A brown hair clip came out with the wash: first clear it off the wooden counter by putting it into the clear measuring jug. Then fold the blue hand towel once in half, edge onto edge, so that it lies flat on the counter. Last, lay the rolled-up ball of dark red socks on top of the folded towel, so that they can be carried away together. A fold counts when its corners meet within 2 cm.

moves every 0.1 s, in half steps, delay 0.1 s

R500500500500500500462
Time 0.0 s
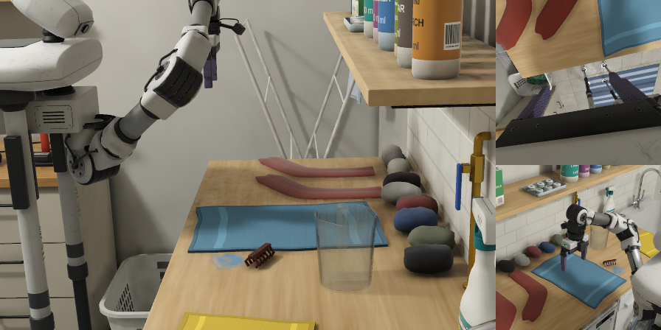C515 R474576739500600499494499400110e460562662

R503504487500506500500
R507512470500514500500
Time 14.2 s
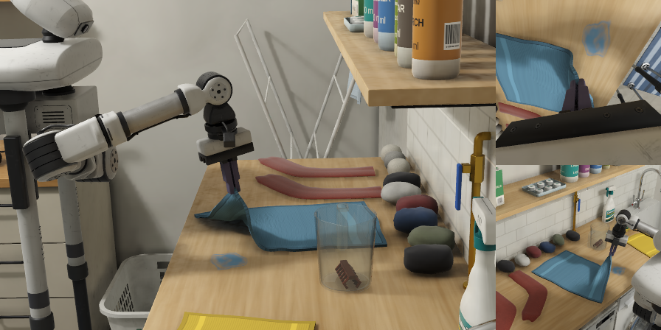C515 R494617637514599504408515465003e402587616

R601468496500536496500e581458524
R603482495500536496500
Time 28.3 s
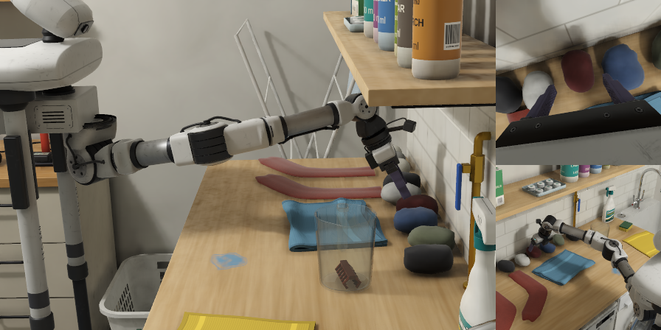C515 R591635676546588495489500401088e477597659

R523536497
R528548497
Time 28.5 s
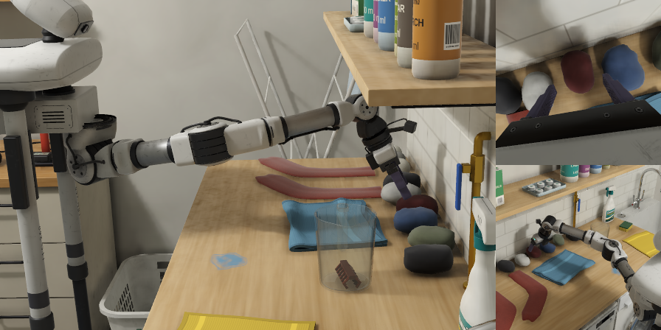C515 R593637675546588495489500401088e479599661

R525552496
R521548498
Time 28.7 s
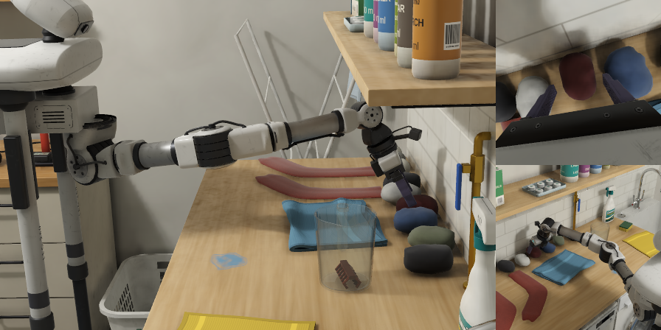C515 R595641675546589495489500401088e480601662

R519542497500500500465
R513526500
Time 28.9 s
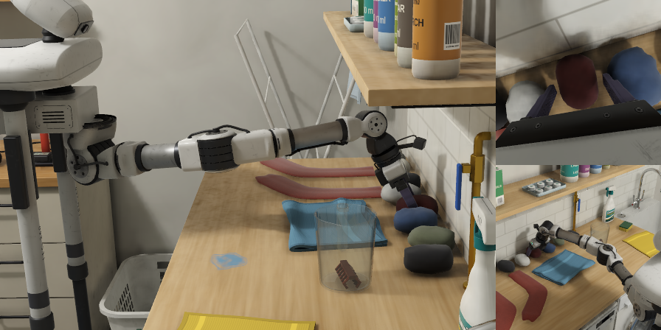C515 R598648675546589495489500401088e482605666

R506512499
R502504499
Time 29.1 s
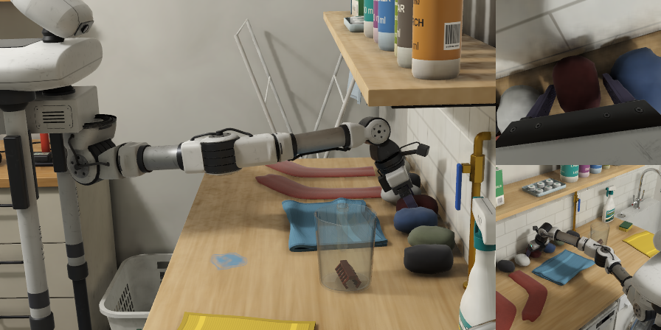C515 R599650674546589495489500401083e483606667

hold
hold
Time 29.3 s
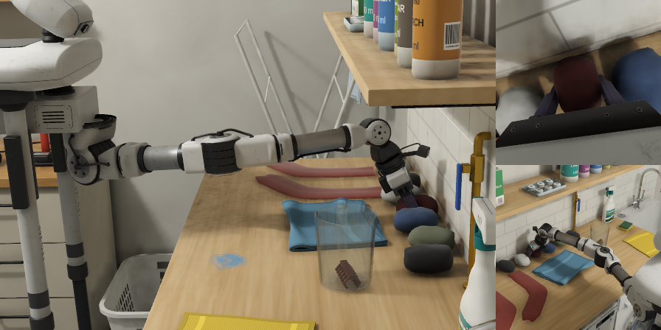C515 R599650674546588495489500401064e483606667

hold
hold
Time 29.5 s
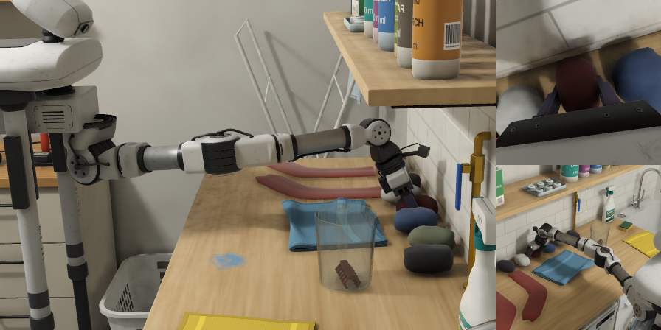C515 R599650674546588495489500401059e483606667

hold
R493480499
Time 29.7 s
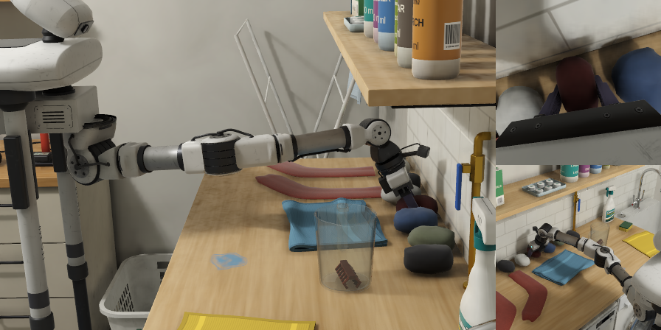C515 R599650674546588495489500401056e483606667

R484458499
R470436497
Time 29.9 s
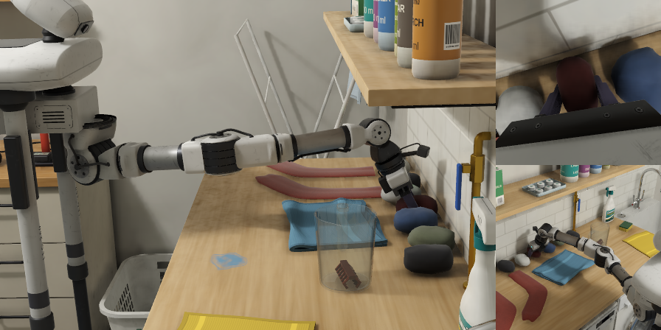C515 R599649674546589495489500401055e483605666

R457432495
R437444491
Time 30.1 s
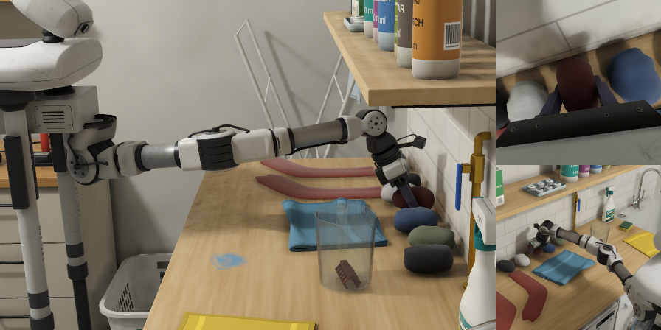C515 R596642674546588495489500401055e480602663

R419462489
R403484486
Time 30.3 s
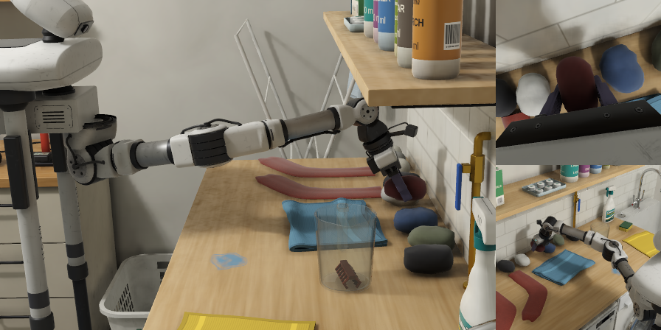C515 R590636673547588495489500401055e476597656

R397498487
R396504485
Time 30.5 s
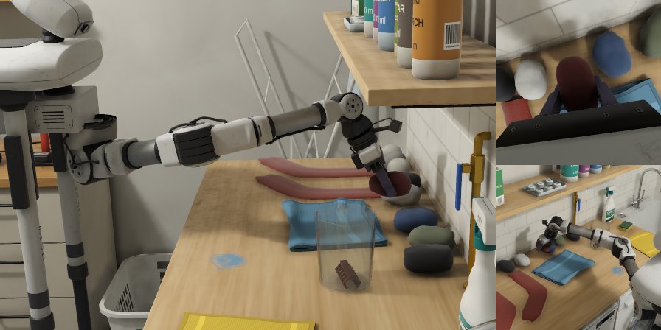C515 R580634672547588494488500401055e468595646

R397506487
R404516488
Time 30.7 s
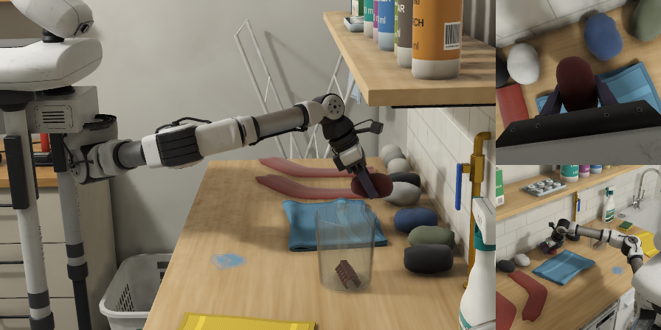C515 R569634671547588494488500401055e460593638

R419528489
R440540492
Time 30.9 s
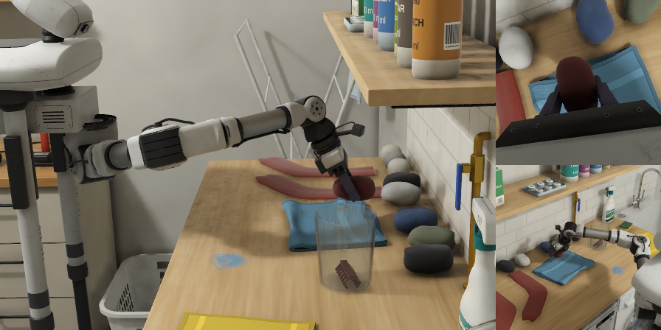C515 R558636670547588494488500401055e451592631

R458546496
R474546497
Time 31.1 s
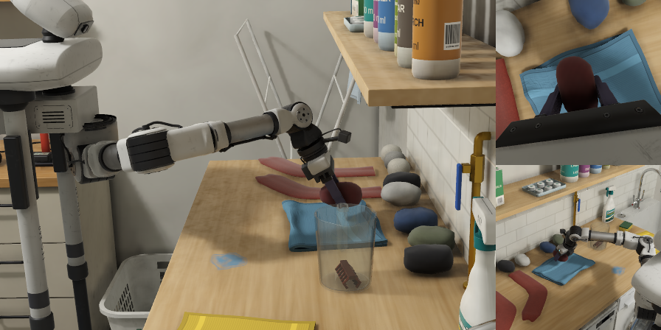C515 R551640669547588494488500401055e446593627

R483538497
R493522499
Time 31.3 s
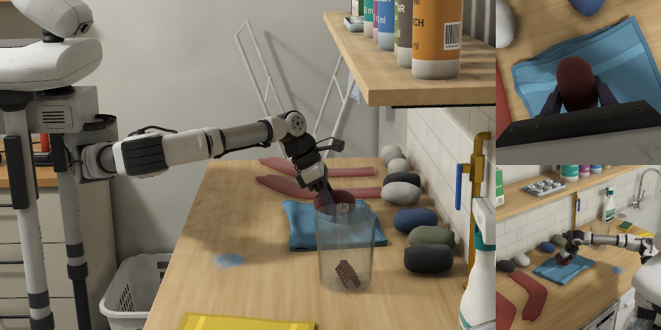C515 R548645668546588494489500401055e444594626

hold
hold
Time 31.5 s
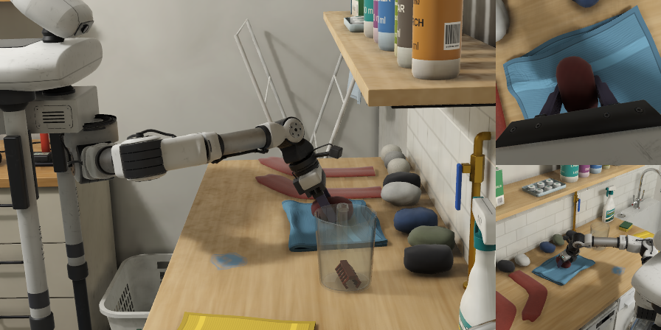C515 R547647668546588494489500401055e443595625

hold
R497498499500500500537
R497496499
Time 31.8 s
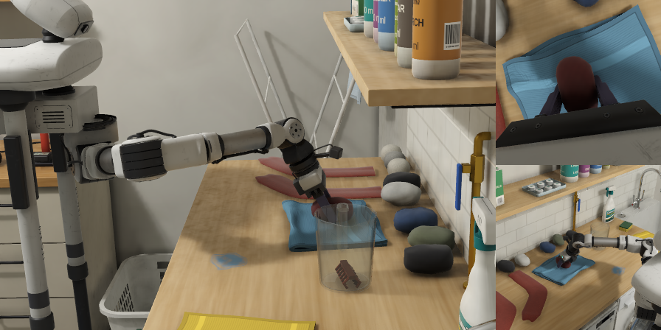C515 R547647668546588494489500401055e443595625

R498496501
hold
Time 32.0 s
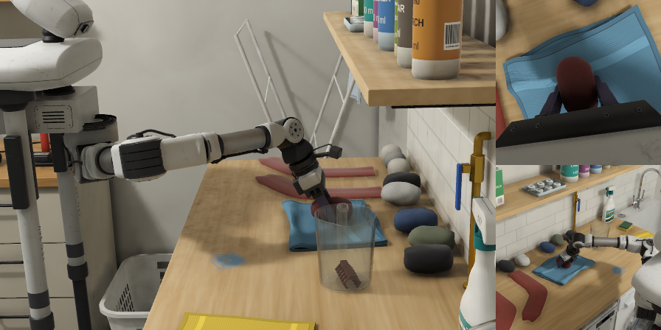C515 R547647668546588494489500401055e443595625

hold
R497496499
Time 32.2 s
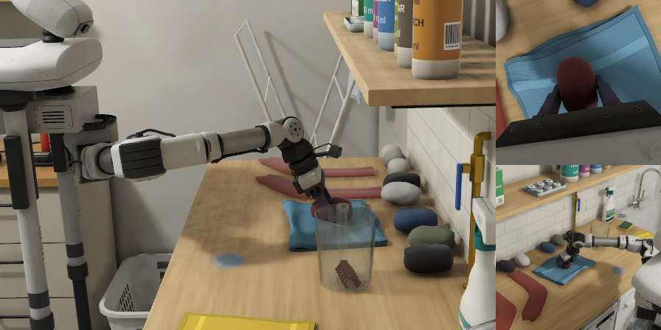C515 R547647668546588494489500401075e443595625

R491478500
R483456502
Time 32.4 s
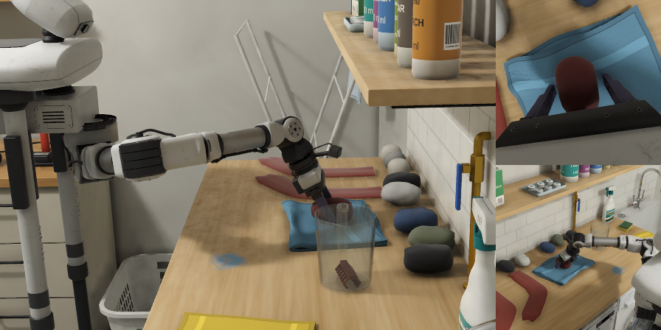C515 R547647668546588494489500401092e443595625

R477438503
R474428502
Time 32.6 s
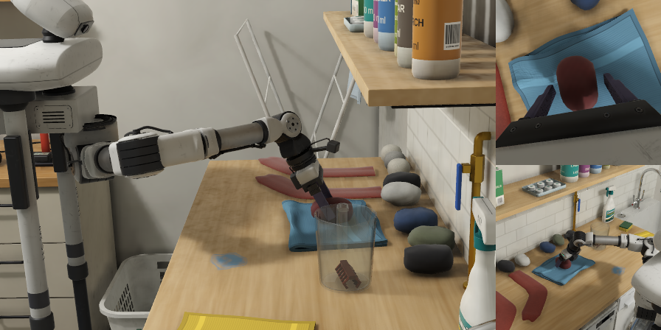C515 R545642669546588494489500401092e441593625

R476414501
R479402502
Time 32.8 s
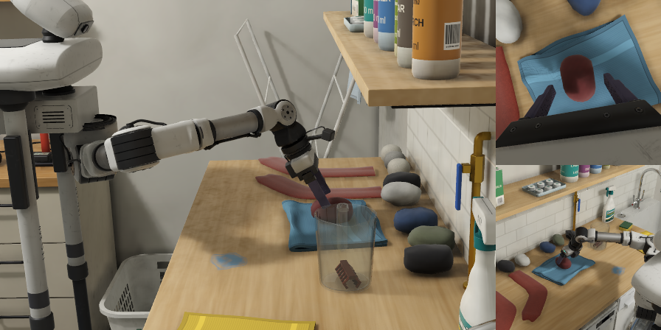C515 R542635669547588494488500401092e439589625

R483396502e494480505
R486400503e504496504
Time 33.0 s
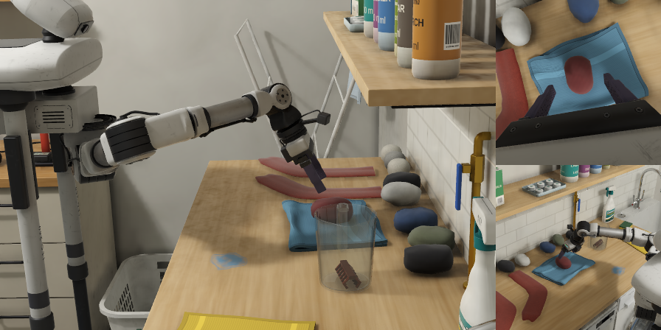C515 R540624669546588494488500401092e437584625

R489422501e505492506
R493446499500500500500
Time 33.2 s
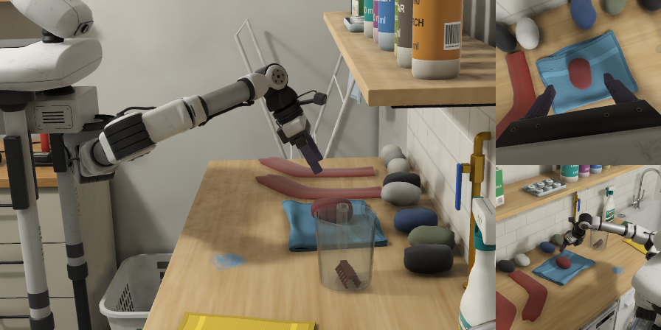C515 R538611669546588495489500401092e438583626

R497472499
R500492500
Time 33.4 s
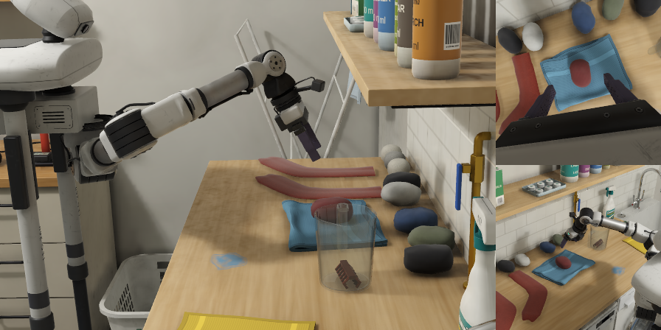C515 R537607669546588495489500401092e437582627

hold
hold
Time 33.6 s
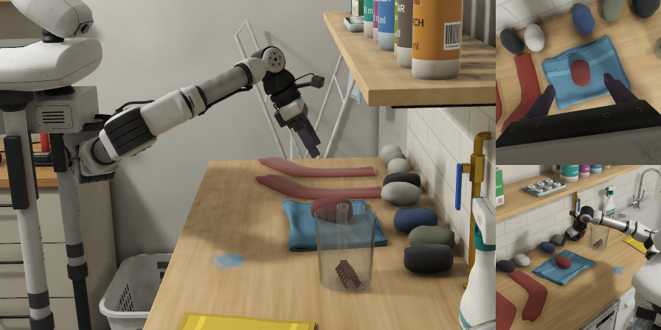C515 R537606669546588495489500401092e437582627

hold
hold
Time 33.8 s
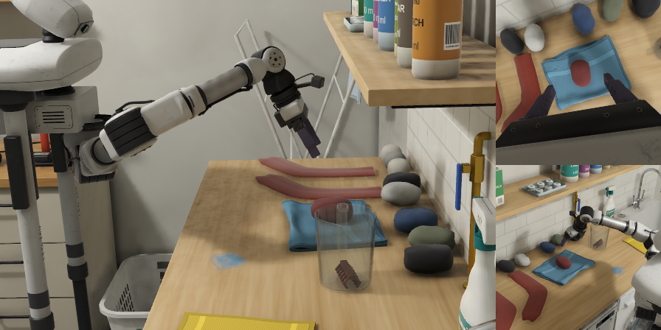C515 R537606669546588495489500401092e437582627

hold
hold
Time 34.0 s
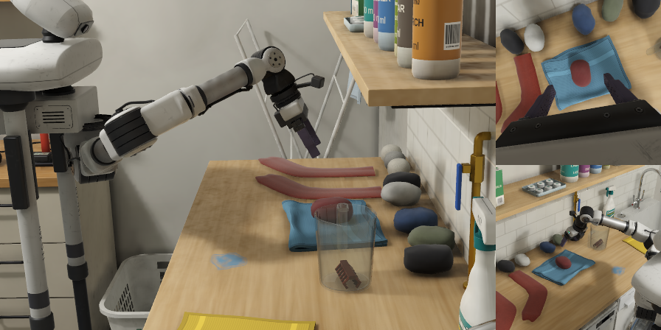C515 R537606669546588495489500401092e437581627

hold
hold
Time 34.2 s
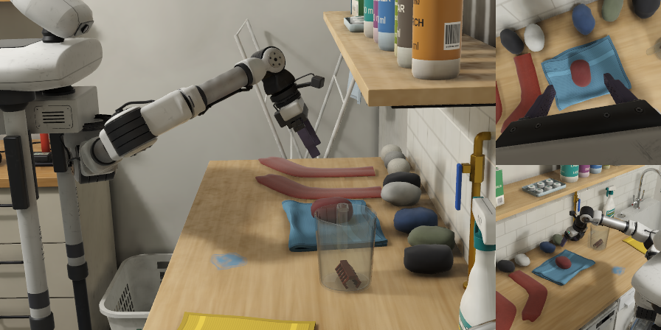C515 R537606669546588495489500401092e437581627

hold
hold
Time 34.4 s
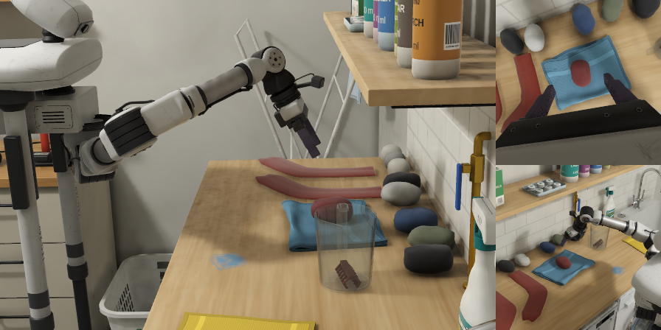C515 R537606669546588495489500401092e437581627

done
